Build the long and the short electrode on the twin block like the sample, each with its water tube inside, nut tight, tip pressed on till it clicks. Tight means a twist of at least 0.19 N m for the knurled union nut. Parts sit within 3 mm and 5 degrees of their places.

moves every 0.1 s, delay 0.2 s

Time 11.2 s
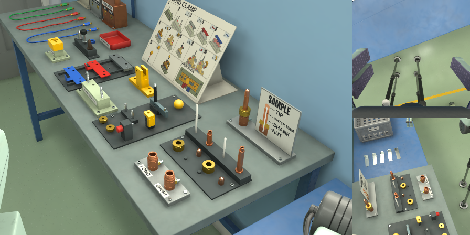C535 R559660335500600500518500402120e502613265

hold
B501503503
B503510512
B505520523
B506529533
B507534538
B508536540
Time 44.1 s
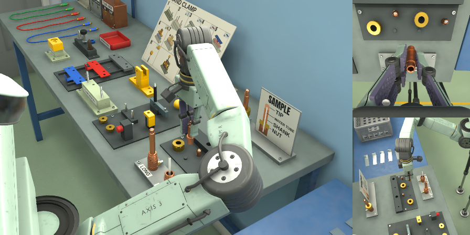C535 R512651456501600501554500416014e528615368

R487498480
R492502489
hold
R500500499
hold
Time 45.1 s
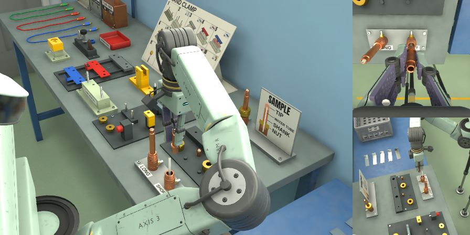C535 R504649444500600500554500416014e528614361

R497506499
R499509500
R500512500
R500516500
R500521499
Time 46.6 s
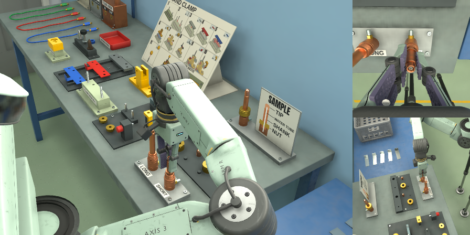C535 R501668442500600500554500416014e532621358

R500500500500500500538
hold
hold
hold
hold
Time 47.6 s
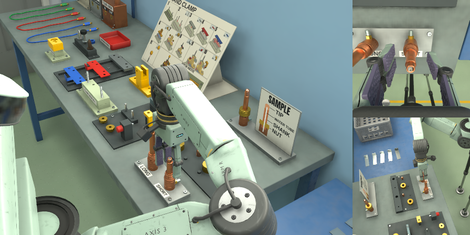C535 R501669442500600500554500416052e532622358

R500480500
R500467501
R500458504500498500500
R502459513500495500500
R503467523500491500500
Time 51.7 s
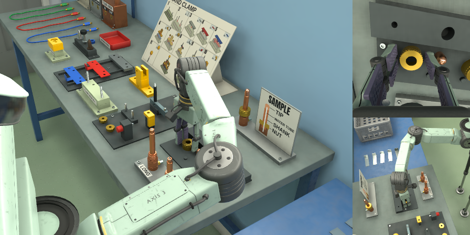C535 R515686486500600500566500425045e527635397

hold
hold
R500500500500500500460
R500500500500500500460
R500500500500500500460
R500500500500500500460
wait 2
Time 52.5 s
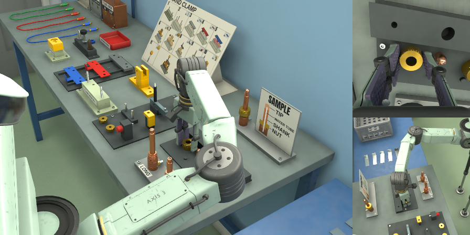C535 R515686486500600500566500425034e527635397

hold
hold
R500495500
R500485500
R498471498500498500500
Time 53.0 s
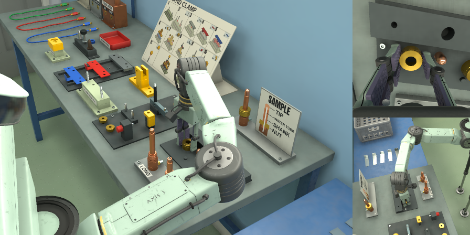C535 R515685486500600500566500425034e527634397

R494459494500493499500
R488454488500488499500
R481454481500482500500
R474457475499479501500
R470460471499478500500
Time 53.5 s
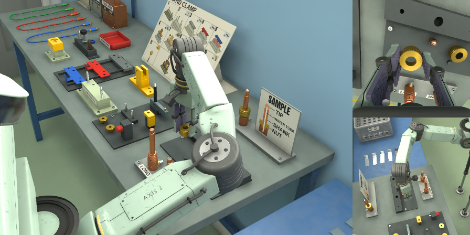C535 R510666482500600501577500437034e525625395

R469464470499478500500
R469467470499478500500
R470472471499477501500
R474480475499478501500
R481490481499481501500
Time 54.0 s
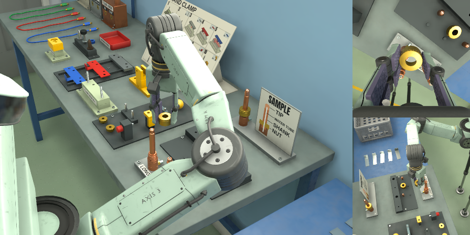C535 R496649468501600501595499468034e525619389

R488502488499487501500
R494507494500492501500
R498505498
hold
hold
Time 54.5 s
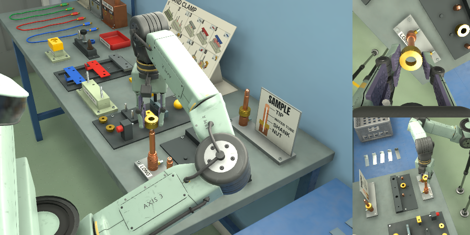C535 R489647461500600500600500492034e526619386

R500509500
R501517500
R501522500
R500519500
R499517500
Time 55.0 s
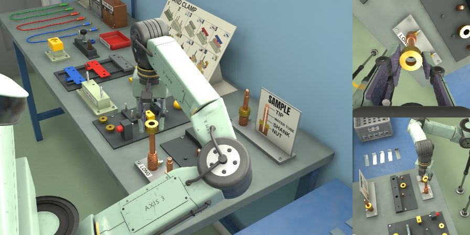C535 R489653461500600500600500492034e528622385

R500516500
R501519500
R500523500
R500524500
R500522500
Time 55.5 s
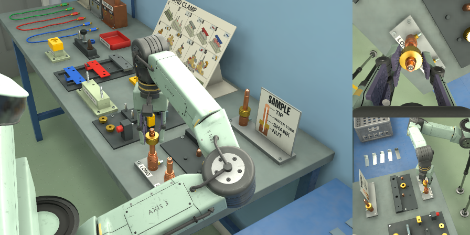C535 R489662461500600500600500492034e530627384

R500517500
R500515500
R500512500
R500509500
R500505500
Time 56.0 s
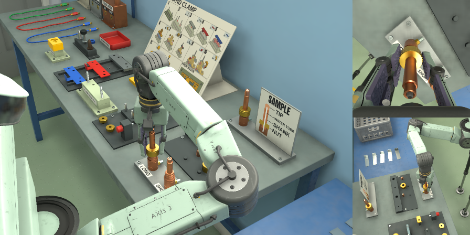C535 R489671461500600500600500492034e532631384

hold
hold
R500501500500515500500
R500501500500531500500
R500501500500546500500e496481494
R500501500500553500500
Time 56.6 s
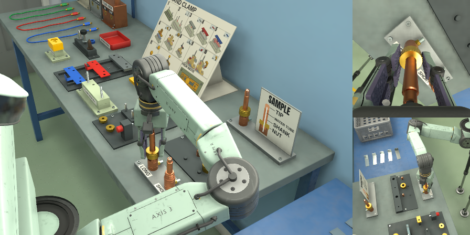C535 R489673461500600500599500486034e532632384

R500501500500557500500
R500501500499559500500
R500501500500558500500e497494500
R500501500500558500500
R500501500500558500500e500501501
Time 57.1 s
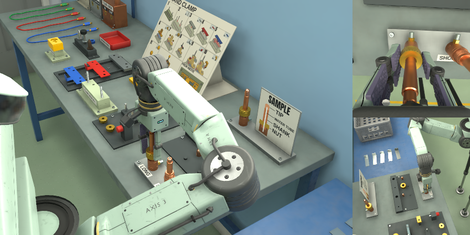C535 R489673461500600500539500408034e529622380

R500501500500558500500e499498500
R500501500500560500500e501504502
R500501500500558500500e499498500
R500501500500559500500e501504502
R500501500500559500500e500500500
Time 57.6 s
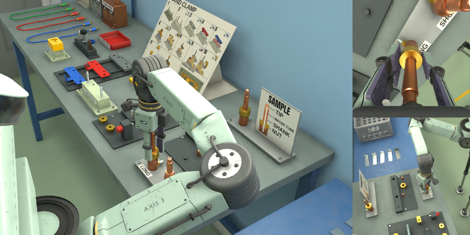C535 R489673461500600500441500419034e529621380

R500501500500559500500e501504502
R500501501500558500500e499498500
R500501501500559501500e501503501
R500501501500559500500e500499500
R500501501500558500500e502504501
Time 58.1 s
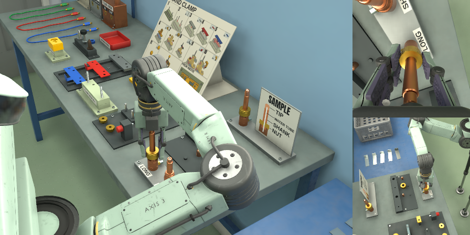C535 R489673461500600500401500511034e529621380

R500501501500558500500e500499499
R500501501500558500500e501503501
R501501500500559500500e500499499
R501501500500558500500e502504499
R501501500500557500500e500499499
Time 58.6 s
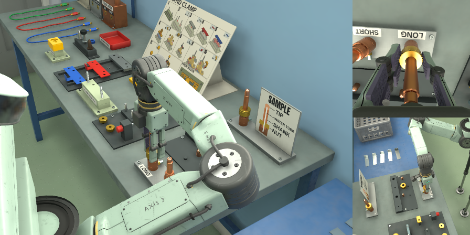C535 R489673461500600500450500586034e529622381

R501501500500550500500
R500501500500538500500
R500501500500521500500
R500501500500508500500
hold
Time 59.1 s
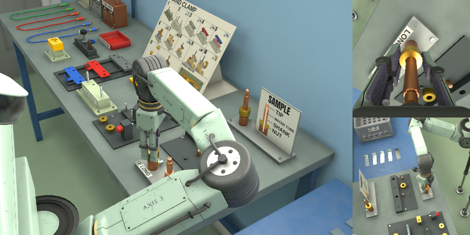C535 R489673461500600500541500591034e528618380

hold
R501501500500496500515
R501501500500490500511
R500501500500477500500
R499500500500464500500
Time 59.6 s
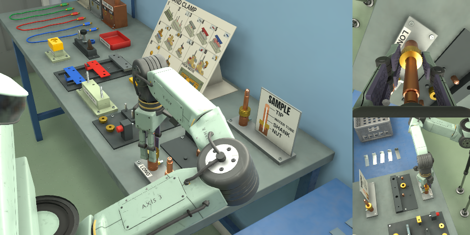C535 R489673461500600500542500591035e528618380

R499500500500453500500e506520506
R500500500500446500500
R500500500500443500500
R500500500500442500500
R500500500500441500500e502507502
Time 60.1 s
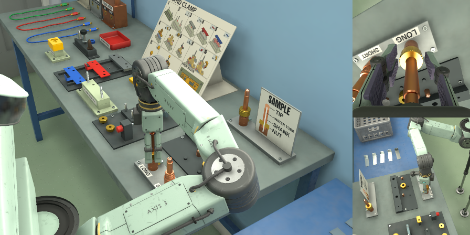C535 R489673461500600500467500595045e531628382

R500501500500441500500
R500500500500442500500e500499500
R499500500500441500500e500498499
R500500500500441500500e500500500
R500500500500440500500e500499499
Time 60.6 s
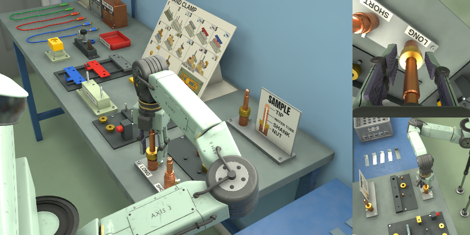C535 R489673461500600500405500530045e532631383

R500500500500442500500
R500500499500442500500e500498498
R500501500500442500500e500500499
R501500500500441500500e499497499
R500500500500440500500e500500500
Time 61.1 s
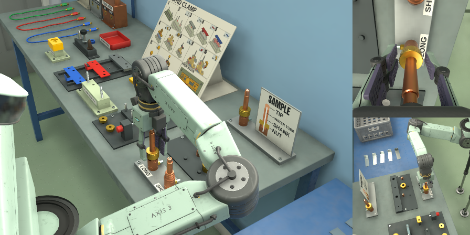C535 R489673461500600500426500432045e532631383

R500499500500441500500e500501501
R500500500500441500500e500499500
R500500500500442500500
R500500500500440500500e499497500
R500500500500441500500e499499501
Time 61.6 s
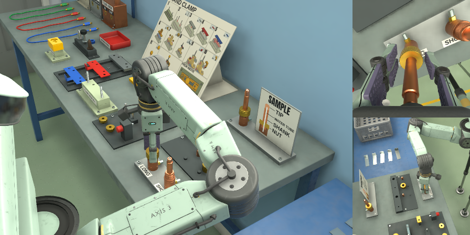C535 R489673461500600500531500405045e532631383

R501500500500451500500
R500500500500462500500e501504501
R500500500500478500500
hold
R500500500
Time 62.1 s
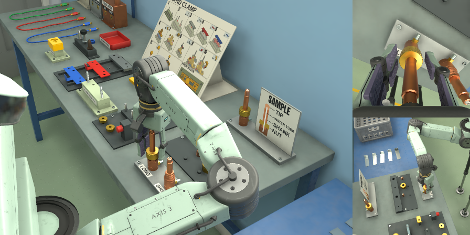C535 R489673461500600500592500461045e532631383

hold
R500500500500501500460
R500500500500504500460
R500500500500510500460
R500500500500522500460e497488497
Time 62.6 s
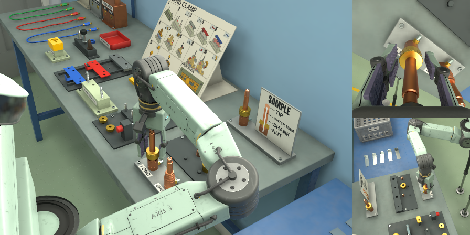C535 R489673461500600500592500462041e532631383

R500500500500535500465
R500500500500548500500
R500500500500556500500
R500500500500558500500e495484495
R500500500500558500500e498494499
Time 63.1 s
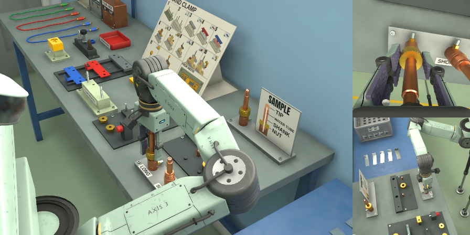C535 R489673461500600500549500413034e530624381

R500500500500558500500e499498500
R500500500500558500500e500502501
R500500500500558500500e499499501
R500500501500560500500e501503502
R500500501500559500500
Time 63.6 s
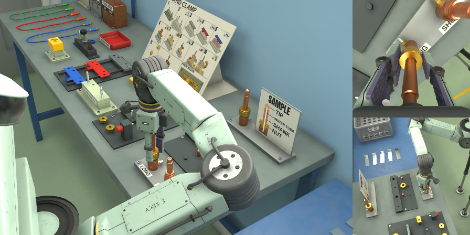C535 R489673461500600500460500408034e529622380

R500500501500560500500e500500501
R500500501500558500500e499498500
R500500501500558500500e501503501
R501500501500559500500e499498500
R501500501500559500500e501503501
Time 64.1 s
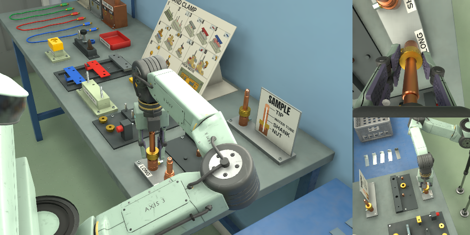C535 R489673461500600500400500499034e529622380

R501500501500559500500e499498499
R501500501500558500500e501503500
R501500500500559500500e500498499
R501500500500559500500e502503500
R501500500500559500500e499497499
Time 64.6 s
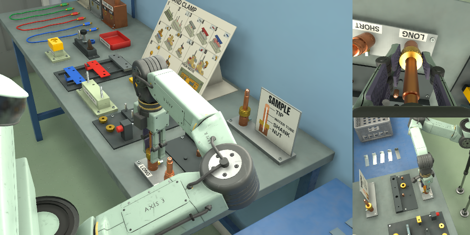C535 R489673461500600500440500580034e529622380

R501500500500558500500e501504501
R501500500500551500500e500501500
R501500500500539500500
R501500500500523500500
hold
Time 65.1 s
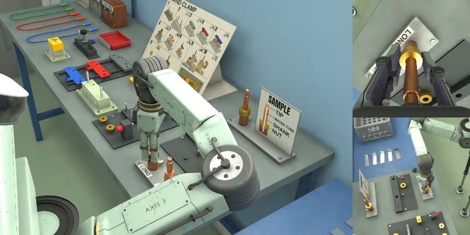C535 R489674461500600500536500593034e529622380

hold
hold
R500500500500496500514
R500500500500490500511
R500500500500476500500
